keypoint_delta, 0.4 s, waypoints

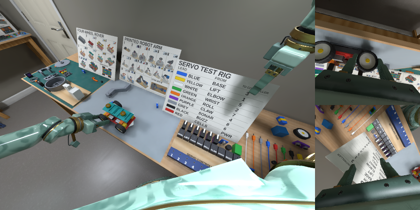R 336 229 262, 0 100 0, -81 0 -59, 71. L -294 488 288, 34 71 62, -87 0 49, 57. Base. Camera 535, 0 78 62, 100 0 0

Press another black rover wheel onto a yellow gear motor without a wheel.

R500500499 L499500499490499508514499493 B500500500
